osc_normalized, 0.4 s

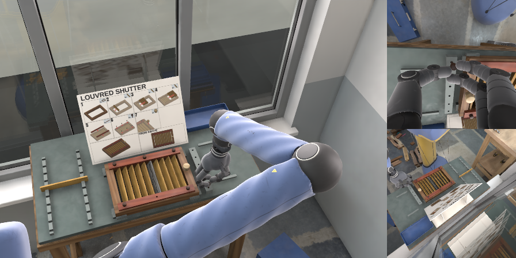R 299 -749 72, 5 13 -99, 33 93 14, 0, tips 0 -11 159, 15 18 162, -15 0 157. Base. Camera -363 -110 1386, 52 -43 -74, -61 -79 3

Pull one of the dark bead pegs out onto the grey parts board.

[0.005, -0.002, -0.088, 0.000, 0.000, 0.000, 1.00, 0.000, 0.000, 0.000, 0.000, 0.000, 0.000, 0.000, 0.000, 0.000, 0.000, 0.000, 0.000]
